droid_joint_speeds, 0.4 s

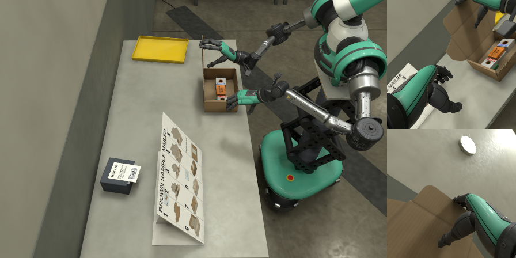R joints 49 19 -62 96 -57 -60 88, 632 4 246, 95 0 -31, 31 0 95, 96, tips 15 -12 123, 21 110 122, 4 107 125, -13 108 121, -28 101 104. L joints 35 79 -28 124 66 -53 24, 488 262 175, 18 -7 -98, -92 34 -19, 69, tips 14 -5 124, 21 -89 125, 4 -89 125, -12 -90 122, -28 -91 108. Torso joints 292. Base. Camera 678 1224 1208, 1 -63 -77, -100 -1 0

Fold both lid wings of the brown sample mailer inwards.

[-0.20, 0.11, -0.07, 0.38, -0.09, -0.20, -0.13, 0.04, 0.000, 0.000, 0.000, 0.000, -0.007, 0.001, 0.000, 0.000, 0.000, 0.000, 0.000, 0.000, 0.000, 0.000, 0.000, 0.00, 0.00, 0.00, -0.01, 0.00, 0.00, -0.01, 0.27, 0.000, 0.000, 0.000, 0.000, 0.000, 0.000, 0.000, 0.000, 0.000, 0.000, 0.000, 0.000, 0.000, 0.000, 0.000, 0.000, 0.000, 0.000, 0.000]
